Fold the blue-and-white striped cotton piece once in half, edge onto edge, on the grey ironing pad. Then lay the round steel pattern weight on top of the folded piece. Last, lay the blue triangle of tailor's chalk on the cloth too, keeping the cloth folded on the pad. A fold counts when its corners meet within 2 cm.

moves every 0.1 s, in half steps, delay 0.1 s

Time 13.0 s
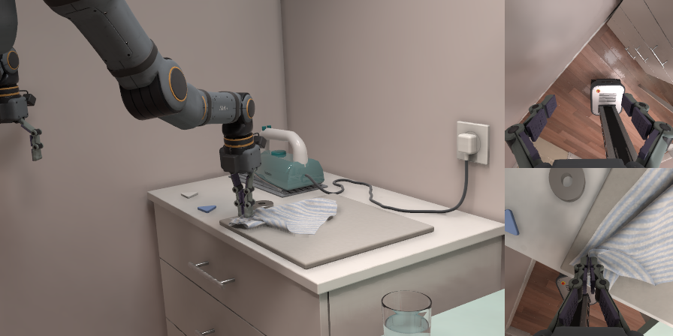C514 R492611597502599510585503448003e460533518 L360579619500600500597500475106e340539542

hold
hold
hold
R500498498500500500500
hold
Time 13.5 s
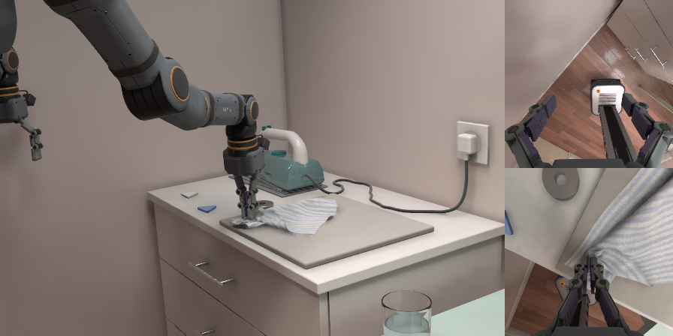C514 R494611596502599510585504448003e461533517 L360579619500600500597500475106e340539542

hold
hold
R498498498
hold
R498498498
hold
R500498498500500500519
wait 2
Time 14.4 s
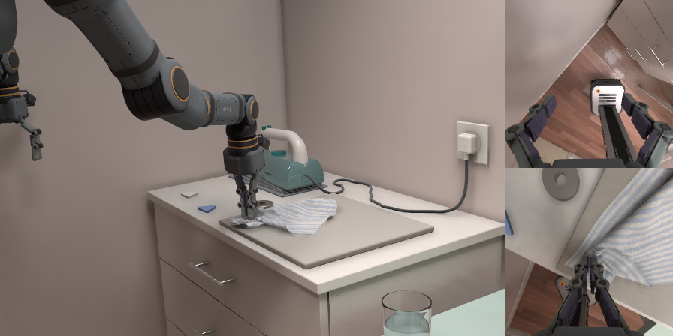C514 R494611596502599510585504448006e461533517 L360579619500600500597500475106e340539542

hold
hold
R498498498
hold
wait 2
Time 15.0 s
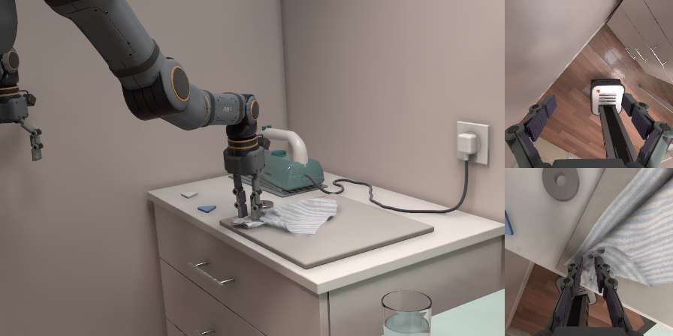C514 R494611596502599510585504448022e461533517 L360579619500600500597500475106e340539542

R498488496
R498472496
R500452496
R498438496
R498446498
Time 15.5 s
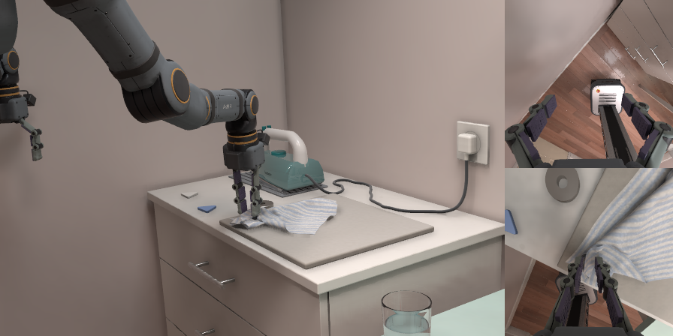C514 R494607595502599510585504448022e462534516 L360579619500600500597500475106e340539542

R498468498
R498488498498500500500
hold
hold
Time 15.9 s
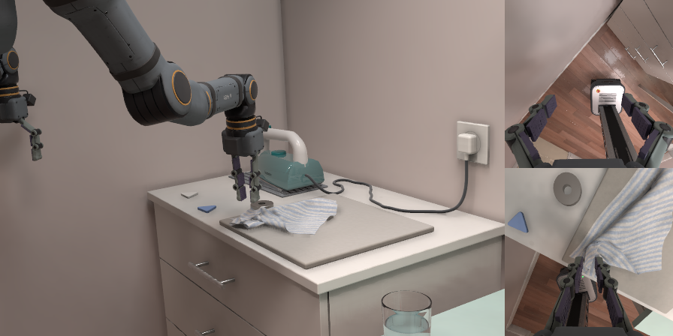C514 R494601595502599510585503448022e462534514 L360579619500600500597500475106e340539542

R498500498
R496512500498504500500
R496526502496506502500
R496536504496506502500
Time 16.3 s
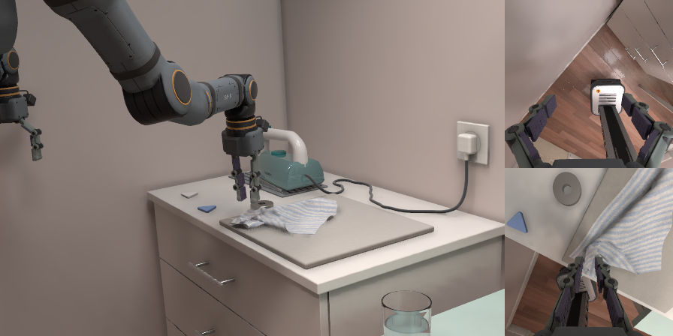C514 R494601595502600509585503448022e462534515 L360579619500600500597500475106e340539542

R498536504
R498532502498502500500
R498522498
hold
